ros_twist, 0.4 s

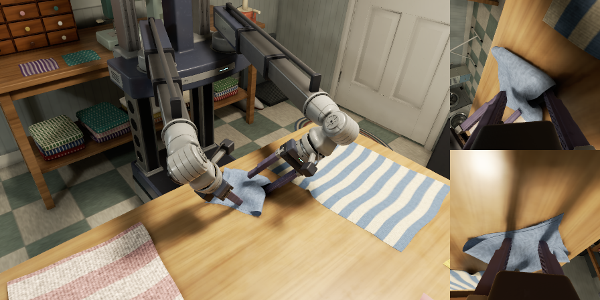R 706 -327 819, -15 58 -80, -99 -12 9, 39. L 724 -245 836, -48 -48 -73, 52 52 -68, 53. Camera 1182 -717 1417, -63 49 -60, 61 79 1

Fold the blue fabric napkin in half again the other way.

right_twist: {linear: {x: 0.000, y: -0.013, z: 0.000}, angular: {x: 0.00, y: 0.00, z: 0.00}}
right_gripper: {position: 0.039}
left_twist: {linear: {x: 0.000, y: 0.000, z: 0.000}, angular: {x: 0.00, y: 0.00, z: 0.00}}
left_gripper: {position: 0.055}
